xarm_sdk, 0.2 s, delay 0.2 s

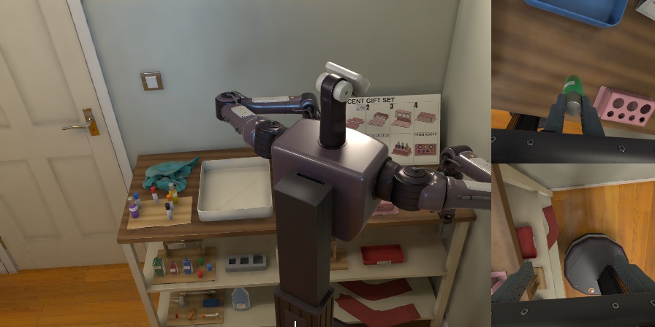R 359 -256 145, 0 0 -100, -81 -58 0, 110. L 391 228 175, 8 -11 -99, 74 -66 13, 19. Base. Camera -945 -507 1440, 60 50 -63, 58 -81 -9
right.set_servo_cartesian([359.2, -256.4, 144.6, -179.7, 0.0, -54.4])
right.set_gripper_position(849)
left.set_servo_cartesian([391.0, 228.0, 174.6, 172.3, 1.6, 47.8])
left.set_gripper_position(149)
base.move(0.0, 0.0, 0.0)

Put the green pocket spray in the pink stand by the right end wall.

right.set_servo_cartesian([359.2, -257.4, 144.5, -179.7, 0.0, -54.4])
left.set_servo_cartesian([430.7, 114.6, 173.5, 177.7, 0.3, 41.2])
left.set_gripper_position(86)
